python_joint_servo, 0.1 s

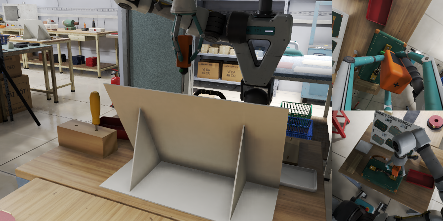R joints 129 54 -98 111 -63 102 60, 412 -188 1056, -7 0 -100, -100 3 7, 35, tips 0 -15 197, 25 14 199, -23 14 199. Torso joints 255. Camera 1371 243 1222, -84 -43 -32, -46 89 1
arm.servo_j([2.245, 0.947, -1.705, 1.941, -1.106, 1.786, 1.046])
arm.gripper.move(0.035)
arm.move_thumb(0.000, -0.015, 0.197)
arm.move_index(0.025, 0.014, 0.199)
arm.move_middle(-0.023, 0.014, 0.199)
torso.move(0.255)

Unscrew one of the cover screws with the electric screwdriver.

arm.servo_j([2.246, 0.946, -1.704, 1.936, -1.105, 1.789, 1.042])
arm.gripper.move(0.020)
arm.move_thumb(0.000, 0.009, 0.187)
arm.move_index(-0.012, -0.008, 0.183)
arm.move_middle(0.014, -0.007, 0.183)
